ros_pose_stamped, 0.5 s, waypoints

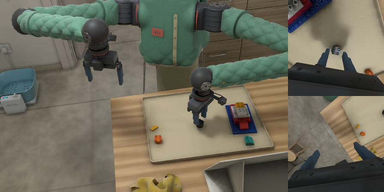R 728 -103 263, 0 0 -100, 0 100 0, 110. L 662 244 47, 0 0 -100, 88 -47 0, 41. Camera 1605 334 1067, -69 -23 -68, -25 97 -8
right_pose: {position: {x: 0.7283, y: -0.1033, z: 0.2632}, orientation: {x: 0.000, y: -1.000, z: 0.001, w: 0.001}}
right_gripper: {position: 0.1100}
left_pose: {position: {x: 0.6617, y: 0.2439, z: 0.0469}, orientation: {x: 0.857, y: 0.515, z: -0.001, w: 0.000}}
left_gripper: {position: 0.0413}

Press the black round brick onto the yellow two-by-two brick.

right_pose: {position: {x: 0.7285, y: -0.1032, z: 0.2631}, orientation: {x: 0.000, y: -1.000, z: 0.001, w: 0.001}}
left_pose: {position: {x: 0.6625, y: 0.2456, z: 0.0240}, orientation: {x: 0.857, y: 0.515, z: -0.001, w: 0.000}}
